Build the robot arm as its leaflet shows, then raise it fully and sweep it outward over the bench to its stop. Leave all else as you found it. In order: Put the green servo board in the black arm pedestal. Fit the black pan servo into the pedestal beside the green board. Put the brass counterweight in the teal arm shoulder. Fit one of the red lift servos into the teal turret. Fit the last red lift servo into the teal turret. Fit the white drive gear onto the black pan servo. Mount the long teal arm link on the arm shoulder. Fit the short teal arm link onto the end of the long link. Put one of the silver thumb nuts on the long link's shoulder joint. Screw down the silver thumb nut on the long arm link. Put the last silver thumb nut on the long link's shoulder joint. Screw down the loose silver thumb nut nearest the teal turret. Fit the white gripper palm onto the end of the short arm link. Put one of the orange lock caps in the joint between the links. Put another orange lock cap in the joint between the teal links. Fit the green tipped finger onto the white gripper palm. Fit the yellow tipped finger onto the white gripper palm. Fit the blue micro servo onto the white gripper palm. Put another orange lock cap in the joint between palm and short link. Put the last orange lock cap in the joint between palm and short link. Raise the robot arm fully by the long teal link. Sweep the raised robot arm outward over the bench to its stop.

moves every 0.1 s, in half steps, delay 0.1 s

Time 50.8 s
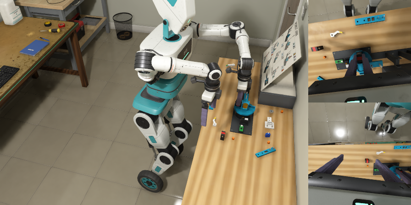C542 R556761515500600500545500589128e483674508 L607791569499600500528500596019e609717644

R490492483498506498500
R487488477498510498500
R485484472498512496500
R478482466498514496500
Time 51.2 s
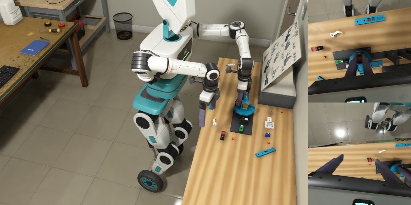C542 R554759511502600499550500587128e480675508 L607791569499600500528500596019e609717644

R474482465500518496500e460504503
R469480461499520494500e454504505
R465478458499522494500
R461480458499522494500
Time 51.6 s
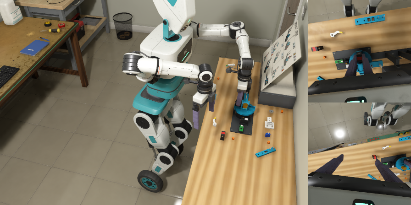C542 R548755503506600498561498579128e471676508 L607791569499600500528500596019e609717644

R459484458501524494500
R455486461503524494500
R455490463505524493500
R454494467507524493500
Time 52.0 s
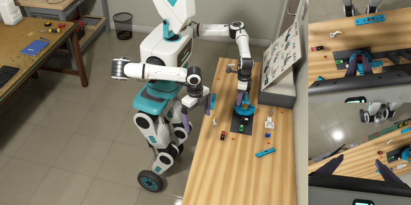C542 R538751494511599499574492566128e458682507 L607791569499600500528500596019e609717644

R455500473509524493500
R459506478511524493500e453550493
R464512482511522495500e460558488
R470516487513518494500e466560488
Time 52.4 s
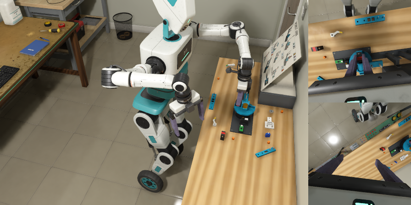C542 R529752488518598504584482551128e447692506 L607791569499600500528500596019e609717644

R475520495513514494500e474562487
R482522500514512496500e482562484
R490524503514510498500e490564481
R499524508516508498500e501564478
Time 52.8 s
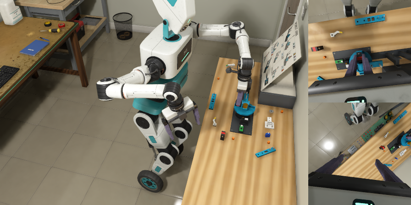C542 R525756487523596513588474539128e440706503 L607791569499600500528500596019e609717644

R507524511514504498500e509560477
R514522515512502501500e521556473
R518518516510498503500e527550473
R520514518508496503500e533544472
